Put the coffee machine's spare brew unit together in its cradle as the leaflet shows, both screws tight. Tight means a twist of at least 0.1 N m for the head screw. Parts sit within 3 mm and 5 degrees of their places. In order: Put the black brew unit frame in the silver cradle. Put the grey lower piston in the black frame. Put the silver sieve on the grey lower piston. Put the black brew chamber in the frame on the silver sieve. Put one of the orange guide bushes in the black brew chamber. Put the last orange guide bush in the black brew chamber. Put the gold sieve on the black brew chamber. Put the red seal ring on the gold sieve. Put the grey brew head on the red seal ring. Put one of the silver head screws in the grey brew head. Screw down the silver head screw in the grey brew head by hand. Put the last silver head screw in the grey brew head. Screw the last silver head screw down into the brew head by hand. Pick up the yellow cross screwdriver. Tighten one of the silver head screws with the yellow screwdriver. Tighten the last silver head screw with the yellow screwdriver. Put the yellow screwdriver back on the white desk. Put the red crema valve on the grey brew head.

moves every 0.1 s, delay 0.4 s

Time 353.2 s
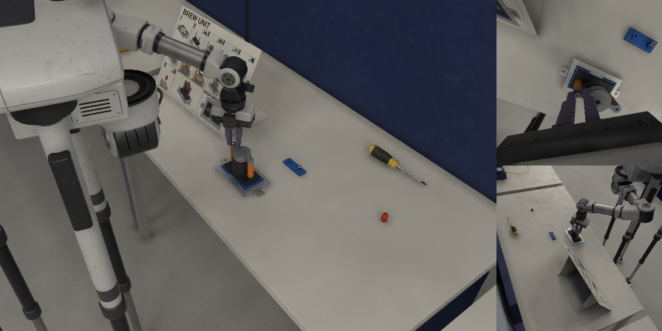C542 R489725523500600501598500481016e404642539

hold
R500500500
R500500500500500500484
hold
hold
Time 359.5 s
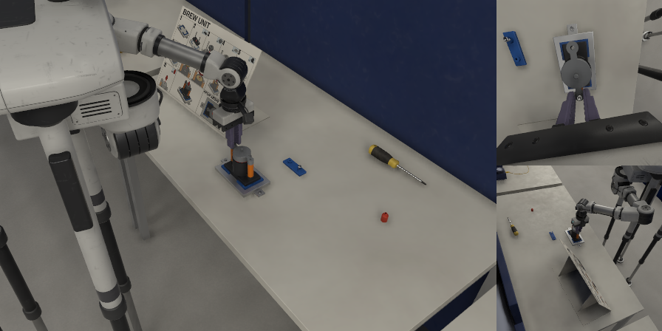C542 R490725523500600500432500426016e403645539

R500501499500442500500e500499500
R501501499500442500500
R501502499500441500500
R501502499500441500500
R501502499500441500500e500501501
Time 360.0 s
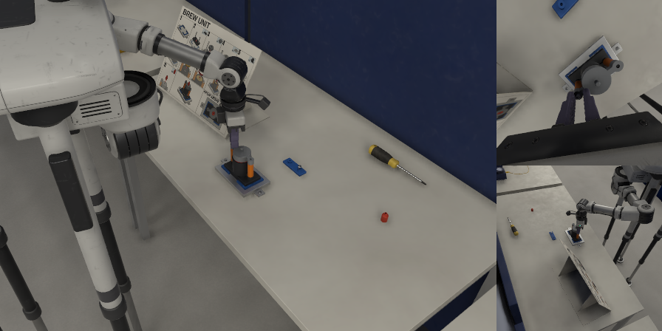C542 R490725523500600500526500404016e404644539

R501502499500442499500
R501502500500442499500
R501502500500441500500
R500502500500453500500
R500502499500475500500
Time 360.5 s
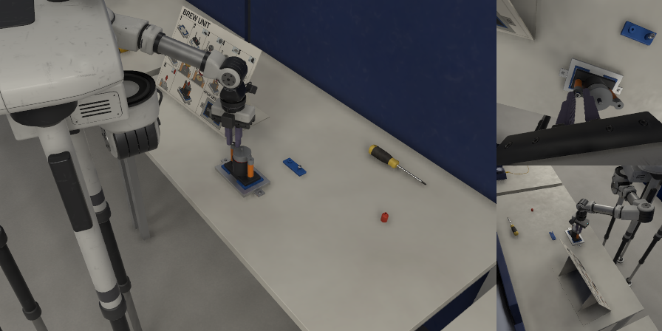C542 R489725523499600500596501471016e404643539

hold
hold
R500501499499500500485
hold
hold
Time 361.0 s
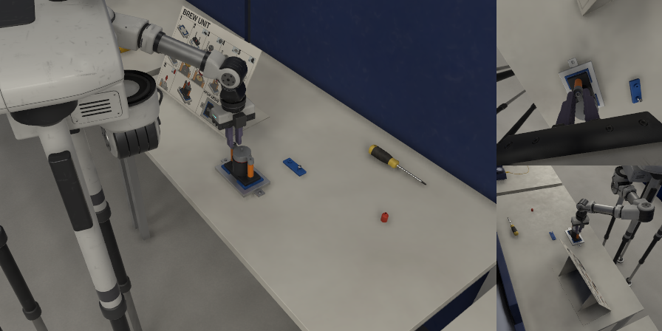C542 R489725523500600501587500550015e404641539

hold
hold
hold
hold
hold
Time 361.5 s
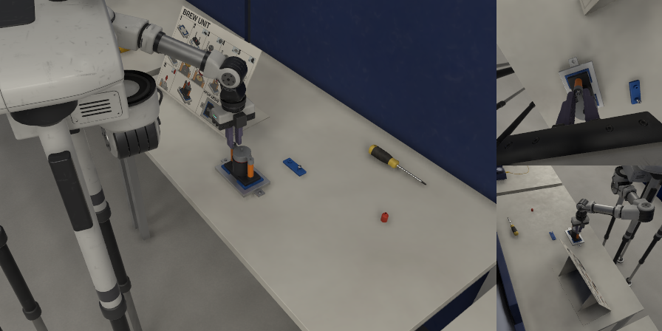C542 R489725523500600500586500551016e404642539

R500502500500513500500
R500502500500534500500
R500502500500551500500
R501501500500558500500
R501501500500560500500
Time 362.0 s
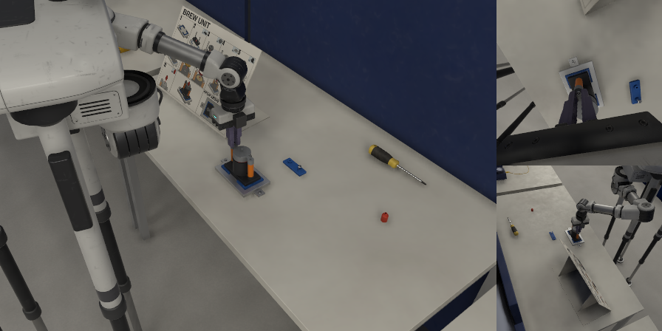C542 R489725523500600500586500551010e404642539

R502501500500560500500
R502502499500560499500e498508501
R502502499500560499500
R502502498499560499500
R503502498499560499500
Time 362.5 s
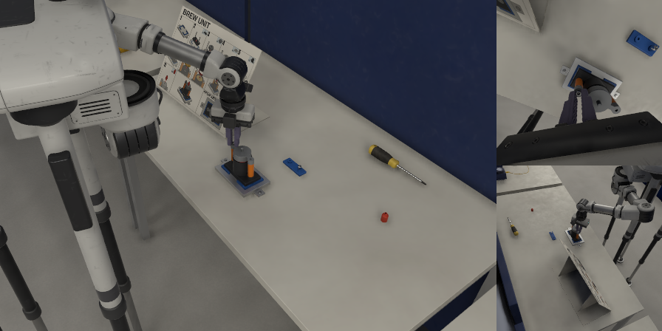C542 R489725523499600500594501466010e404642539

R503502497499560499500
R504502497499560499500
R504503497499561500500
R504503497498561500500e501509502
R504503496498560499500
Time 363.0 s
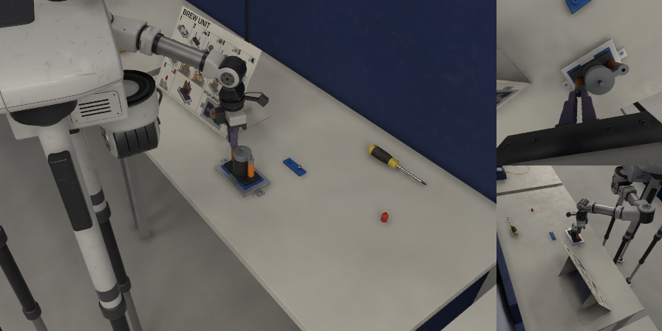C542 R489725524500600501522501402010e403644539

R504503496498560499500
R504503495498560499500
R503504495498560499500
R503504495498560499500
R502504494498561500500
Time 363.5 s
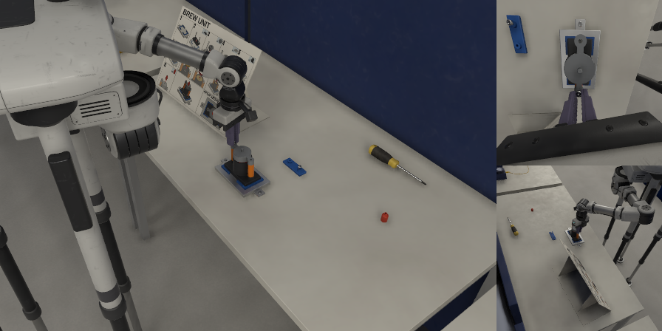C542 R489725524499600501429500430010e403645539

R502503494498561500500
R502503494498560500500
R501503495498560500500
R501503495498560500500
R501503495498560500500e500507501
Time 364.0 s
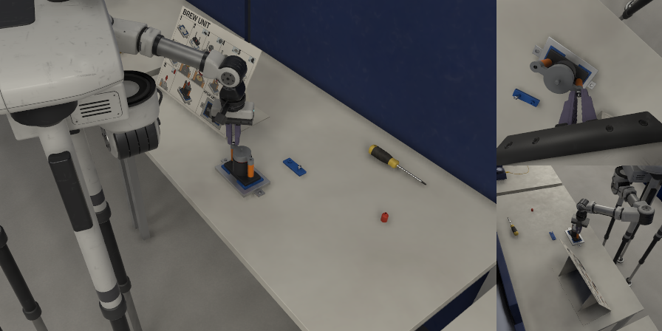C542 R490725524500600501403499523010e403646539

R501503496499560501500e502506502
R501502496499548500500e501505501
R501502497499527500500e501504501
R501502497
hold
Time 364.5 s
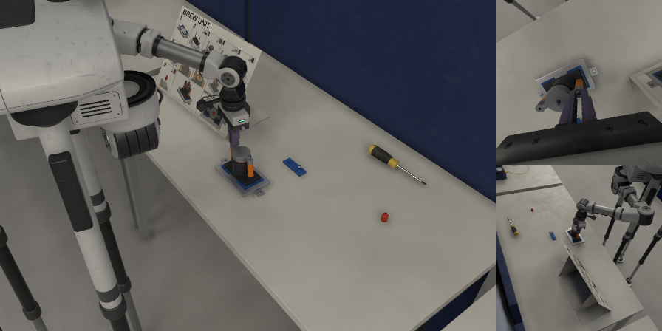C542 R489725523500600501468499595010e403647539

hold
R501502497499500500514
R501502497499500500506
hold
hold
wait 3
